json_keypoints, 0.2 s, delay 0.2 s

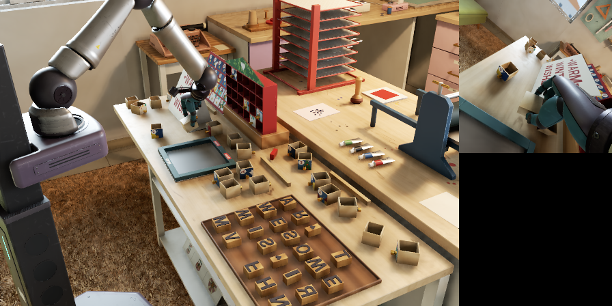R 555 106 77, 2 10 -99, 25 96 10, 25, tips 15 20 124, 15 73 126, 7 45 63, -10 42 56, -22 42 51. Base. Camera -339 -1151 788, 57 66 -49, 75 -66 -3
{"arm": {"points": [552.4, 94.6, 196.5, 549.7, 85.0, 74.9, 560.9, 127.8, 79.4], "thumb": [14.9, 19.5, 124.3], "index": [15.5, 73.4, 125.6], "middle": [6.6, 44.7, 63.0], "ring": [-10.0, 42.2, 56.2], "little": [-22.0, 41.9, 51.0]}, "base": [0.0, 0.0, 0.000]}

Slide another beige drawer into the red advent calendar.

{"arm": {"points": [478.9, 119.2, 191.2, 517.4, 103.9, 77.7, 523.8, 132.2, 79.7], "thumb": [16.0, 34.8, 121.4], "index": [16.7, 58.7, 122.6], "middle": [6.6, 44.7, 62.9], "ring": [-10.5, 41.6, 56.9], "little": [-21.6, 41.9, 50.9]}, "base": [-0.1, 0.0, 0.000]}
